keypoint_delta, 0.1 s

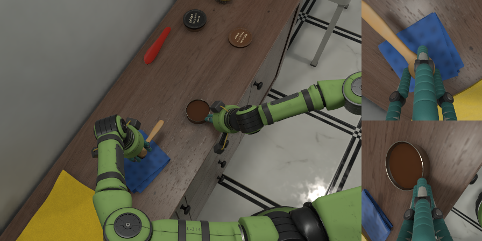R 18 1100 502, -45 80 39, 87 30 39, 2. L -192 1036 372, 15 98 11, 67 -2 -74, 38. Camera 1132, -6 91 41, 100 7 0

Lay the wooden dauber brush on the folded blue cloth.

R498506503506503499498501495 L460516465496500508507500496
